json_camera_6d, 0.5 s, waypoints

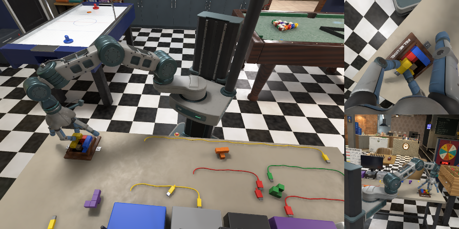R -453 93 776, 10 70 71, -8 71 -70, 15, tips 0 -17 158, 110 0 149, 0 17 158, -109 0 149. Base. Camera 695, 1 -69 -72
{"arm": {"position": [-0.453, 0.093, 0.776], "rotation": [0.992, -0.011, -0.124, -0.079, 0.712, -0.697], "gripper": 0.015, "thumb": [0.000, -0.017, 0.158], "index": [0.110, 0.000, 0.149], "middle": [0.000, 0.017, 0.158], "ring": [-0.109, 0.000, 0.149]}, "base": [0.000, 0.000, 0.000]}

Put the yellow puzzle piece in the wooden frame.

{"arm": {"position": [-0.452, 0.098, 0.782], "rotation": [0.992, -0.011, -0.123, -0.079, 0.712, -0.698], "gripper": 0.001, "thumb": [0.000, -0.014, 0.155], "index": [0.111, 0.000, 0.149], "middle": [0.000, 0.010, 0.155], "ring": [-0.109, 0.000, 0.149]}, "base": [0.000, 0.000, 0.000]}
